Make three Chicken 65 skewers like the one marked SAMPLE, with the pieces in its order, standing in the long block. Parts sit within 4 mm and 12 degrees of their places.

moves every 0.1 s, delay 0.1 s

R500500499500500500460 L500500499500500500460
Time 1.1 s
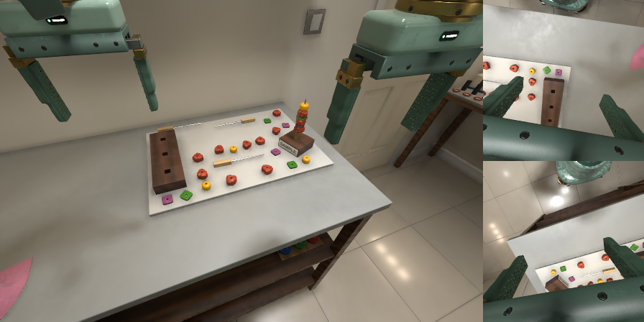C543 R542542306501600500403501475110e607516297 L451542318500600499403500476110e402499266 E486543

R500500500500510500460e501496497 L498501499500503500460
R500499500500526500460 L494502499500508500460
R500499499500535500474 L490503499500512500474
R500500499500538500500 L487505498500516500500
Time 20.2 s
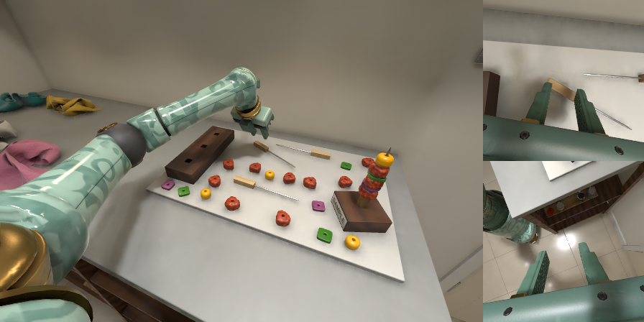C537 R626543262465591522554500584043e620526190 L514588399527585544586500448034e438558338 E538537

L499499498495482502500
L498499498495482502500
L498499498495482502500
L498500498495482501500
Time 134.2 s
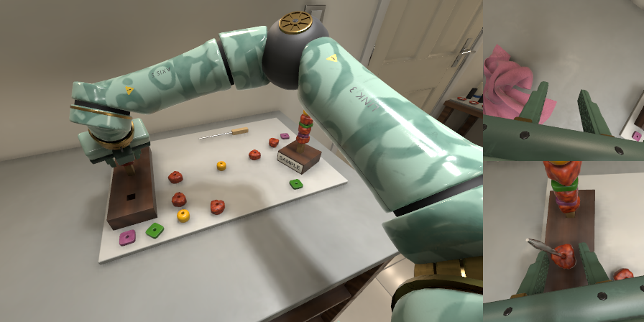C539 R428580348466582546580500560043e517517328 L361543275472591532574500567044e376535198 E463539

hold
R504487495499501500500e502489496 Le500501500
R507473491498502499500
R510460487498503499500
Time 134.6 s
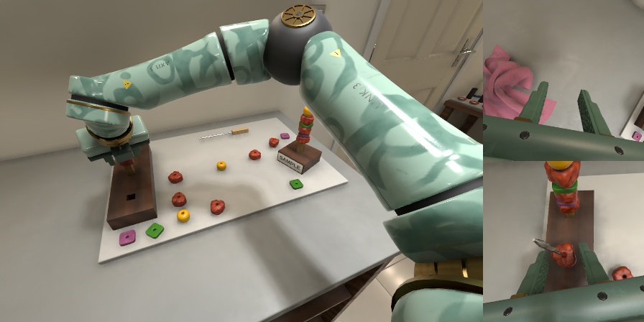C539 R429577347467582546581500559043e517515327 L361543275472591531574500567044e376535198 E463539

R513455486497503498532
R521457496497503498500
R529464508497503498500
R534484523497504497500
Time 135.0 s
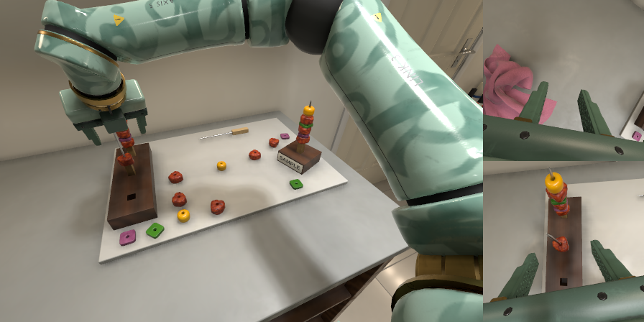C539 R436559345471585544584500555075e523505325 L361543275472591532574500567044e376535199 E463539

R536501534496504497500
R535511539496504498500
R535514540497504498500
R534514539497503498500
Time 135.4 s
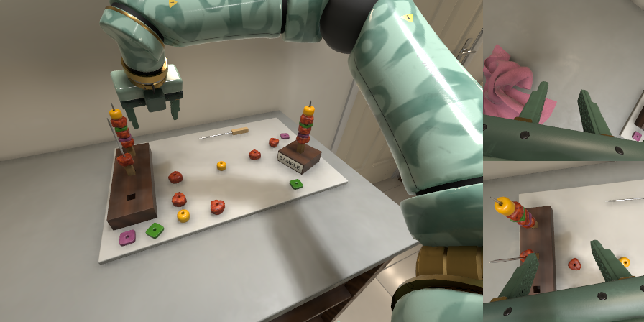C539 R452559359476588541587500550075e535505329 L361543275472591531574500567044e376535198 E463539

R533514538497503498500
R534515539497504498500
R534515539498504498500
R534514539498504499500
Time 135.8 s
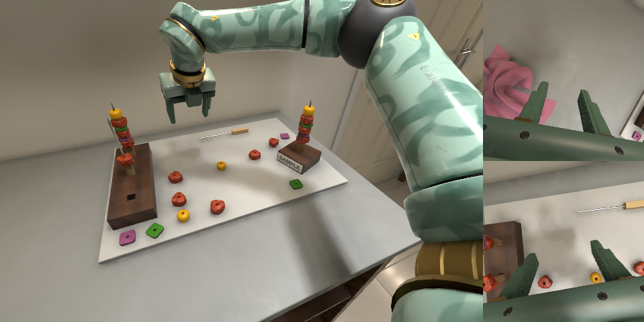C539 R466566376481591537589500546075e545511333 L361543275472591532574500567044e376535198 E463539

R534514539497504499500
R533515538497504498500e506511504
R533514538497503498500e503511504
R533514538497503499500e501513504
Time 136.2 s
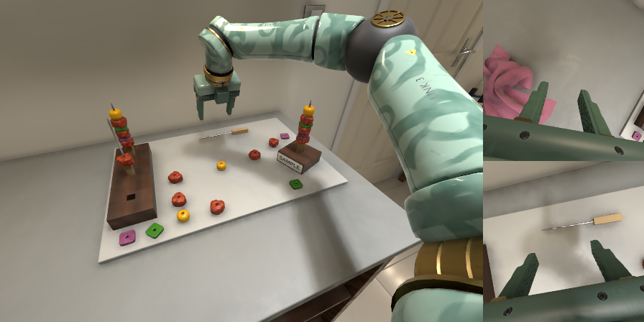C539 R480573394485593534591500541075e550517335 L361543275472591531574500567044e376535198 E463539

R533515538498504499500
R530517535498504498500
R524517528498503499500
R516517519499502499500
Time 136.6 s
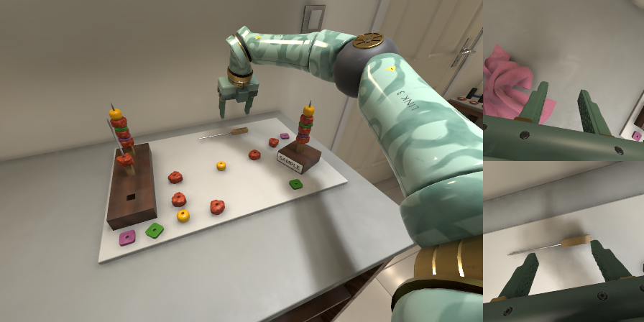C539 R494580410488595530593500536075e548524337 L361543275472591532574500567044e376535198 E463539

R509514510
R504508504500501499500
R501502501500501500500
hold
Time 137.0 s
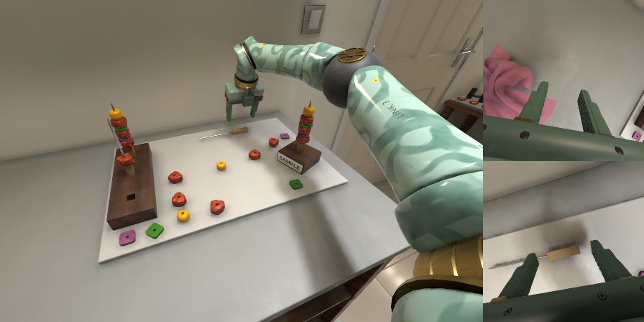C539 R498586414490595529594500534075e545529338 L361543275472591531574500567044e376535198 E463539

hold
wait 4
R499499499
hold
hold
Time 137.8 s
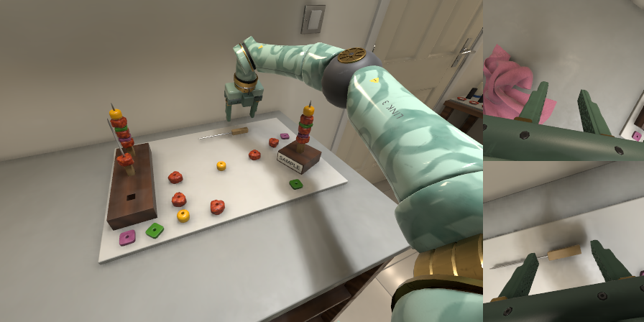C539 R497586414489595529594500534075e545529338 L361543275472591531574500567044e376535198 E463539

R501499500
R501502499
R500508498500499500500
R499513498
R499516498500499500500
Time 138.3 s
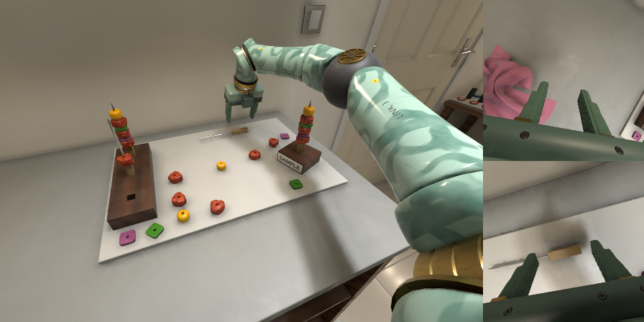C539 R497587414489595529594500535075e545530339 L361543275472591532574500567044e376535198 E463539

R500516499
R500515499
R500511499
R500506500
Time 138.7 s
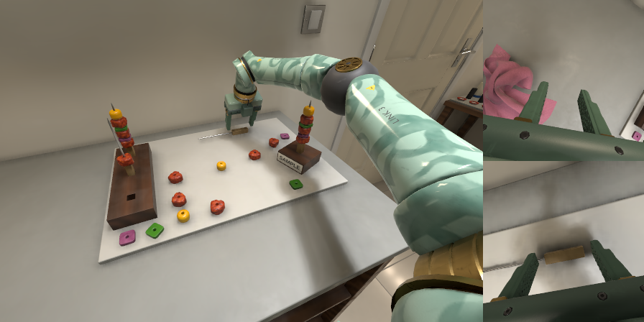C539 R497594413489595529594500535075e545533339 L361543275472591531574500567044e376535198 E463539

R501503500
hold
hold
R500499499500500500476
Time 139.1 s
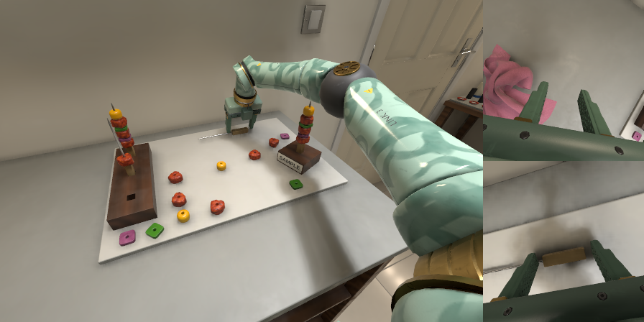C539 R497596413489595529594500535076e545534339 L361543275472591531574500567044e376535198 E463539

hold
hold
R501499500
R501498499
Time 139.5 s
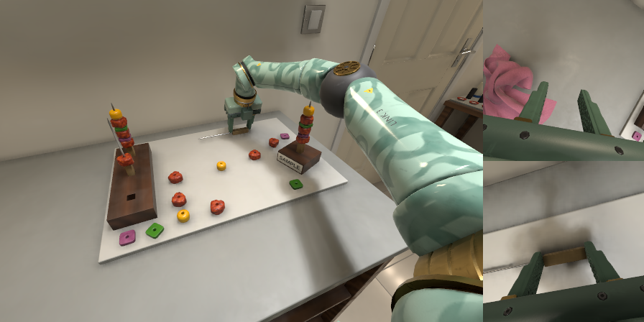C539 R497596413489595529594500535059e545534339 L361543275472591531574500567044e376535198 E463539

R500492497500498500500
R500485492500496500500
R501481481500493500500
R502480468500491500500
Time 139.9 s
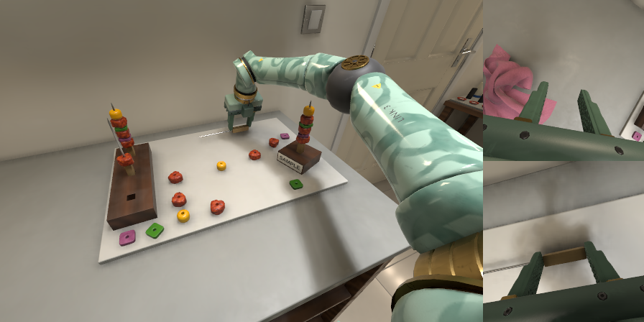C539 R497592411488595529592500539059e547532339 L361544275472591531574500567044e376535198 E463539

R502483457499489500500
R502488450499488500500
R502492447499487500500
R502495446499487500500
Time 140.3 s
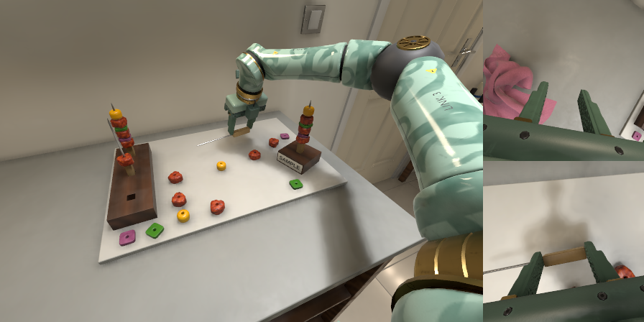C539 R497586392483595527584499554059e564525336 L361543275472591531574500567044e376535198 E463539

R503498446499487500500
R503502448499488500500
R502507453499489500500e518501493
R501512460499490499500
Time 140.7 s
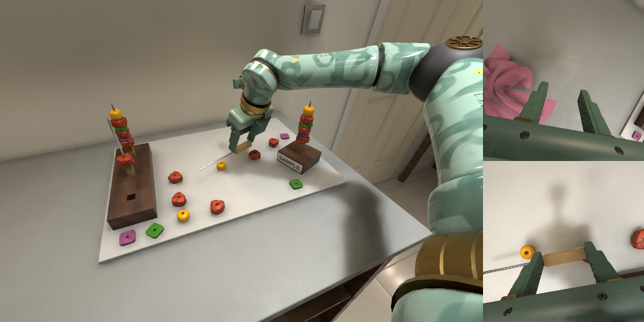C539 R499586369478595524572499569059e577524332 L361543275472591531574500567044e376535198 E463539

R501515474499492499500
R501516486499494500500
R500510495
hold
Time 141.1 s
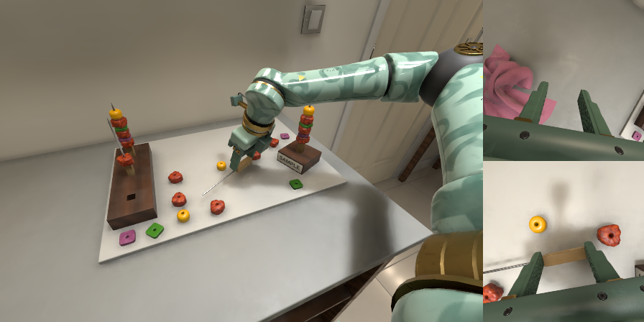C539 R499592359476595520564500576059e581526331 L361543275472591531574500567044e376535198 E463539

hold
hold
R501504499
R501509499
R501509500e500508503
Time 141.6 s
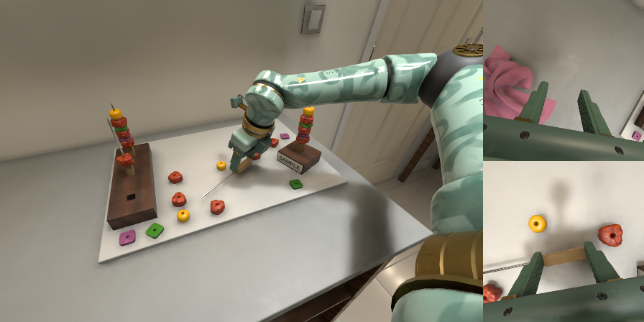C539 R499593359476595520564500577059e581527331 L361543275472591532574500567044e376535198 E463539

R500506500500500500517e500507501
R500503500e500506500
Re499502501
hold
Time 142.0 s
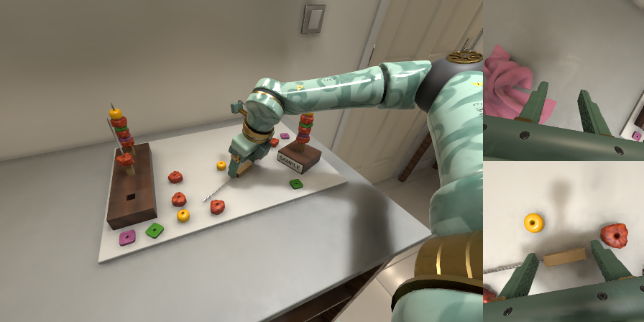C539 R499596359476595520564500577076e581530332 L361543275472591531574500567044e376535198 E463539

R500498499
R501493499
R501486499
R500479499
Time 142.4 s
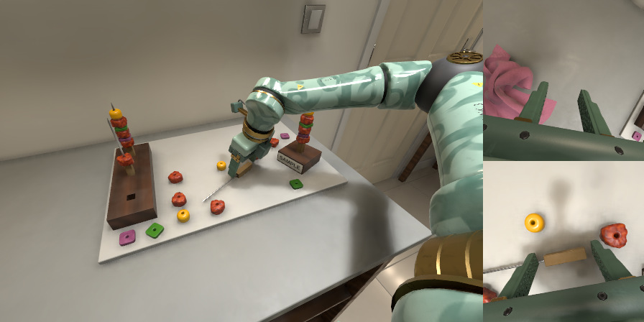C539 R499595359476595520564500577076e581529332 L361543275472591531574500567044e376535198 E463539

R500477499
R500481500
R501488500
R500494500
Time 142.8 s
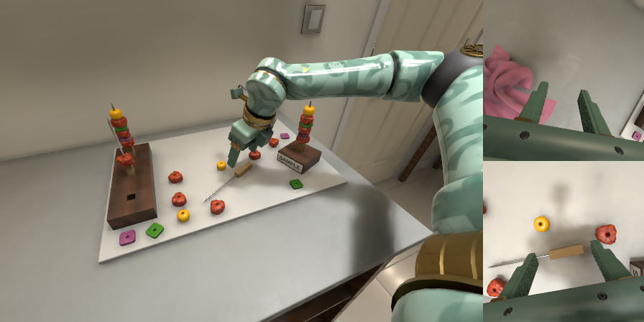C539 R499586359476595520564500577076e582527331 L361543275472591532574500567044e376535198 E463539

hold
hold
hold
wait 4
R505489504500497501468
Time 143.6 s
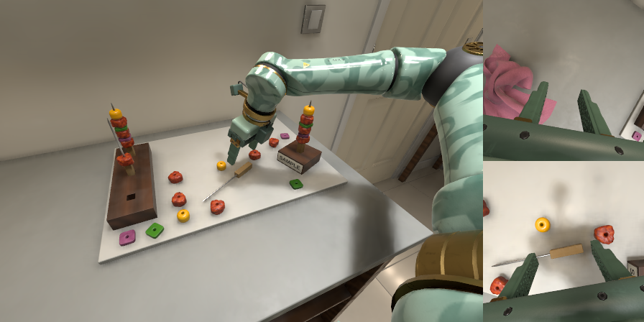C539 R499585359476595520564500577076e582526331 L361543275472591531574500567044e376535198 E463539

R510478511500493501500
R518475521501490501500
R526479530501488502500
R530484535501487502500
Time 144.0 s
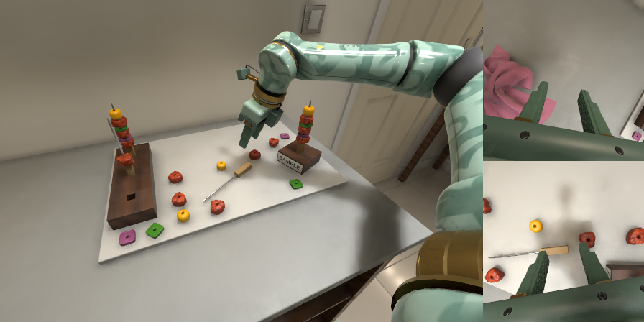C539 R505576366472594518555500584044e586526329 L361543275472591532574500567044e376535198 E463539

R531488537502487502500
R531491537502487502500e505501497
R531493537501487502500e499498500
R532496537501487502500e494497503
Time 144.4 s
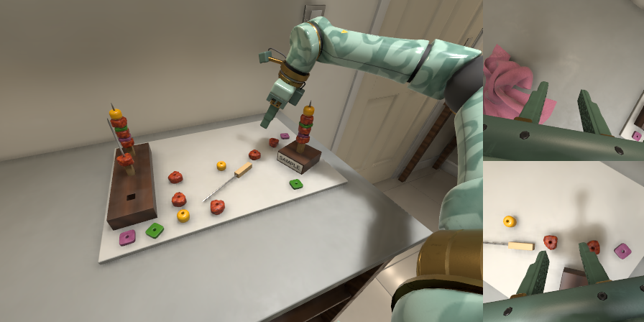C539 R518572383466593513537501593044e590528327 L361543275472591532574500567044e376535198 E463539

R531502537502487501500e489500507
R530508537502487501500e484502509
R528516533501488502500
R522525525501489502500
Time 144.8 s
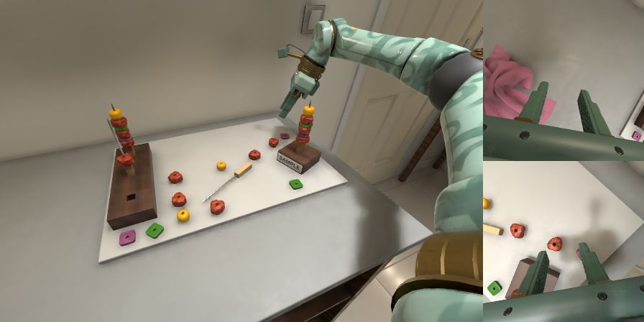C539 R531574399461592506518501598044e585528329 L360544275472591532574500567044e376535198 E463539

R514530517502490501500
R508527510501492501500
R503519503501495501500
R501510500501497500500
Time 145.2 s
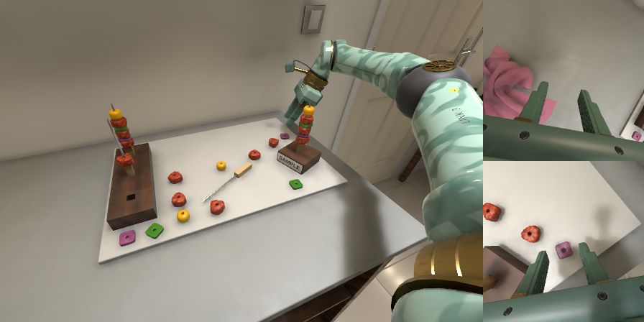C539 R537585406458591501504501600044e577533334 L360544275472591531574500567044e376535198 E463539

hold
hold
hold
R499506498500497500500
R497513497500493500500
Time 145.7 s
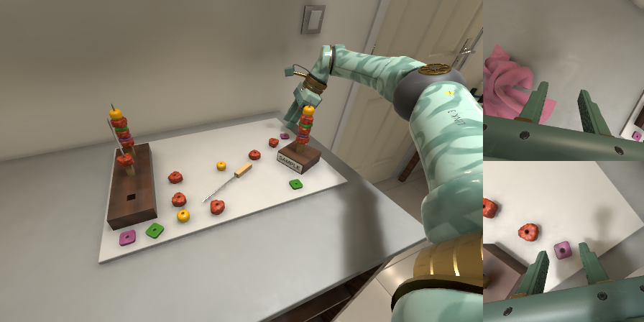C539 R537587406458591501503500600044e576534334 L360544275472591531574500567044e376535198 E463539

R496516497500491500500
R496517497500492500500
R499516498500495500500
R500513499
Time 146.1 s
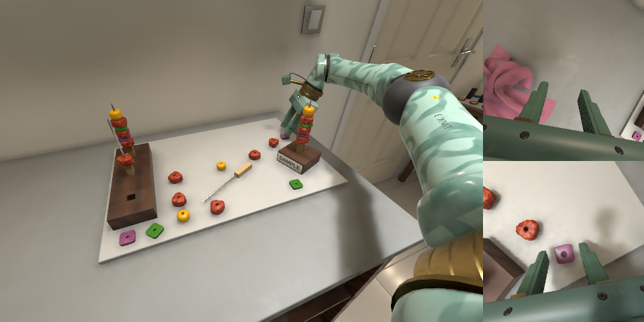C539 R535594405458591496491500600044e573537336 L361544275472591531574500567044e376535198 E463539

R500509499
R500505499
hold
hold
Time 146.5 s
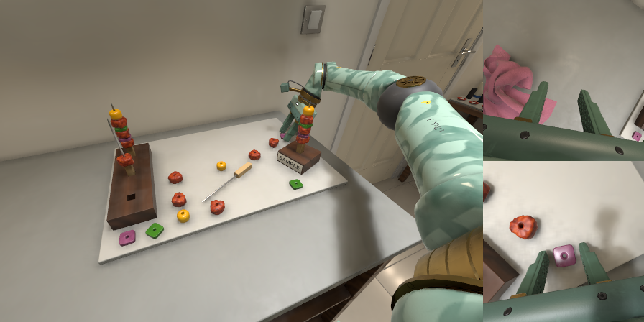C539 R535598404458591495489500599044e572539336 L360544275472591531574500567044e376535198 E463539

R500499500500500500479
hold
hold
hold
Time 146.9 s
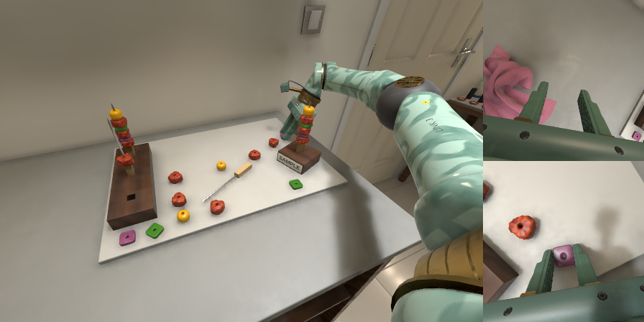C539 R535598404458591495489500599027e572539336 L360544275472591531574500567044e376535198 E463539

R500498499
R499492498500502500500
R496485497500505500500
R488477492500508500500
R480472487500510500500
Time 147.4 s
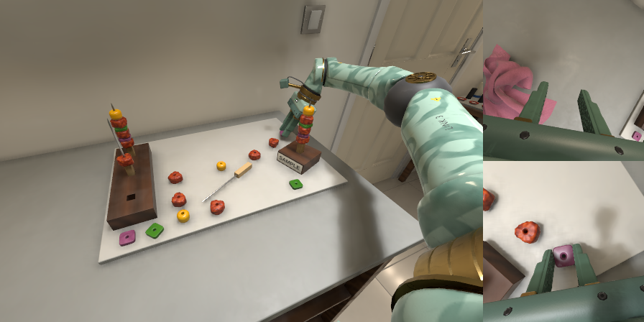C539 R534594404458591497495500600027e574538335 L360544275472591531574500567044e376535198 E463539

R472471483500512500500
R466472480500513500500
R463474478500513501500e509487494
R462476477500514501500e503486496 Le500498499
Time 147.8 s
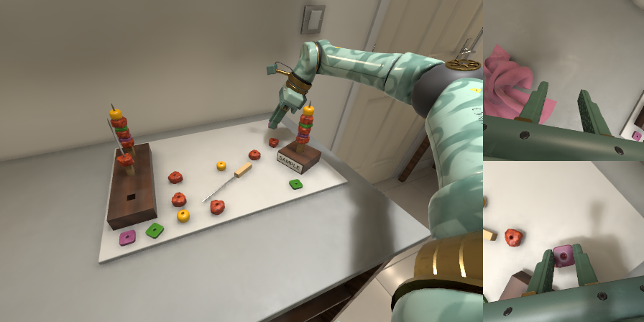C539 R520582396459591506513499599027e582532332 L360544275472591531574500567044e376535198 E463539

R462479476499514501500
R461480476499514501500
R460481476499513500500
R460482475500513500500
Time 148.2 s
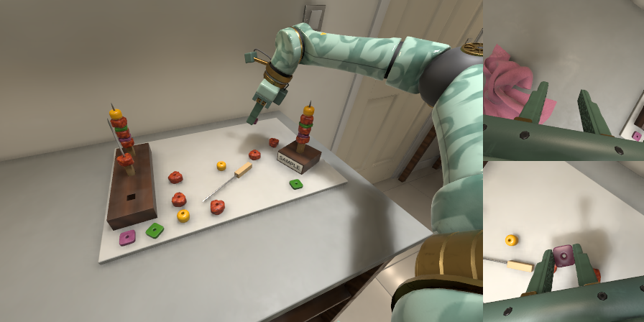C539 R504573386460591514534500594027e582526331 L361544275472591531574500567044e376535198 E463539

R459482475500514501500
R460483476499514501500
R460484476499514500500e471479502
R459484475500514500500
